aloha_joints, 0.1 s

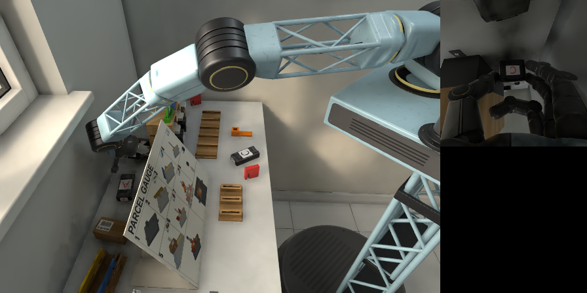R joints -60 86 -26 53 -16 50 31, 753 514 69, 46 -44 -77, 78 62 11, 49, tips 0 -40 175, 30 31 179, 0 32 181, -30 -25 119. Torso joints 730. Base. Camera -110 814 840, 57 -48 -67, -65 -76 0
[-1.047, 1.500, -0.462, 0.927, -0.282, 0.874, 0.541, 0.32, 0.000, -0.040, 0.175, 0.030, 0.031, 0.179, 0.000, 0.032, 0.181, -0.030, -0.025, 0.119, 0.730, 0.000, 0.000, 0.000]

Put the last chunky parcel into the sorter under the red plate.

[-1.049, 1.498, -0.463, 0.930, -0.283, 0.874, 0.542, 0.22, 0.000, -0.018, 0.170, 0.030, 0.017, 0.175, 0.000, 0.021, 0.178, -0.030, -0.025, 0.119, 0.730, 0.000, 0.000, 0.000]
